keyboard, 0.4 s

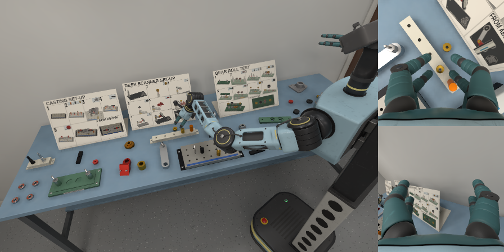R 714 472 1157, -75 7 66, 65 28 70, 112, tips 19 -66 131, 19 66 131, -19 66 131, -19 -66 131. L -119 788 908, -45 87 21, 43 0 91, 34, tips 19 25 131, 19 -25 131, -19 -25 131, -19 25 131. Base. Camera 1740, -6 67 74, 100 9 0

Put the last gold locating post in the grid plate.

L> a1 f35 x1
